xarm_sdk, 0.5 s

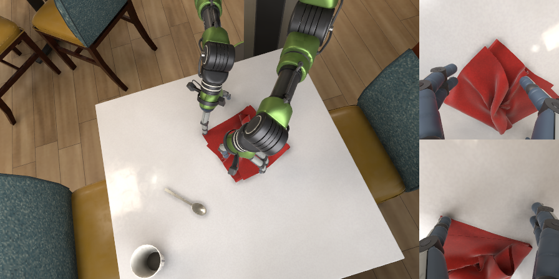R 520 59 21, -6 0 -100, -100 1 6, 126, tips 0 -72 146, 12 74 147, -12 74 147. L 636 223 54, 0 10 -100, 11 -99 -10, 99, tips 0 59 145, 12 -58 147, -12 -58 147. Camera 886 342 879, -29 -27 -92, -48 87 -10
right.set_servo_cartesian([520.0, 59.4, 20.6, 176.5, -0.1, -90.5])
right.set_gripper_position(850)
right.move_thumb(0.0, -71.8, 146.2)
right.move_index(11.5, 73.7, 146.7)
right.move_middle(-11.5, 73.7, 146.7)
left.set_servo_cartesian([636.3, 223.0, 54.3, -174.4, -0.4, 6.1])
left.set_gripper_position(670)
left.move_thumb(0.0, 58.7, 145.4)
left.move_index(11.5, -57.8, 146.7)
left.move_middle(-11.5, -57.9, 146.8)

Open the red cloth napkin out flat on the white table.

right.set_servo_cartesian([519.7, 59.0, 27.5, 176.0, -0.1, -90.5])
right.move_thumb(0.0, -74.8, 145.7)
right.move_index(11.5, 73.6, 146.8)
right.move_middle(-11.5, 73.6, 146.8)
left.set_servo_cartesian([627.0, 196.3, 56.6, -175.7, -0.9, 16.9])
left.set_gripper_position(379)
left.move_thumb(0.0, 35.7, 145.5)
left.move_index(11.5, -34.9, 146.7)
left.move_middle(-11.5, -35.0, 146.7)
